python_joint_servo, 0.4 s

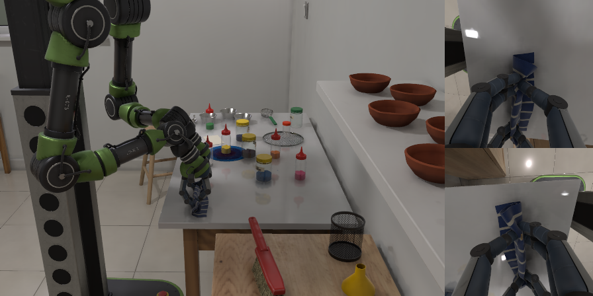R joints -40 -23 122 -23 -68 -142, 323 -65 33, -3 0 -100, -100 -8 3, 0, tips 0 -6 144, 12 7 146, -12 8 146. L joints -45 -21 121 -30 -75 -128, 314 53 33, -3 0 -100, 100 8 -3, 0, tips 0 6 144, 12 -7 145, -12 -7 146. Torso joints 618. Base. Camera 507 -1347 728, -7 93 -37, 100 7 -1
right.servo_j([-0.701, -0.398, 2.134, -0.398, -1.193, -2.475])
right.gripper.move(0.000)
right.move_thumb(0.000, -0.006, 0.144)
right.move_index(0.012, 0.007, 0.146)
right.move_middle(-0.012, 0.008, 0.146)
left.servo_j([-0.793, -0.372, 2.115, -0.515, -1.313, -2.243])
left.gripper.move(0.000)
left.move_thumb(0.000, 0.006, 0.144)
left.move_index(0.012, -0.007, 0.145)
left.move_middle(-0.012, -0.007, 0.146)
torso.move(0.618)
base.move(0.000, 0.000, 0.000)

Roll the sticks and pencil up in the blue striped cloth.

right.servo_j([-0.626, -0.315, 2.085, -0.284, -1.307, -2.586])
right.move_thumb(0.000, -0.002, 0.143)
right.move_index(0.012, 0.004, 0.145)
right.move_middle(-0.012, 0.003, 0.144)
left.servo_j([-0.698, -0.305, 2.078, -0.383, -1.386, -2.361])
left.move_thumb(0.000, 0.003, 0.143)
left.move_index(0.012, -0.004, 0.145)
left.move_middle(-0.012, -0.003, 0.144)
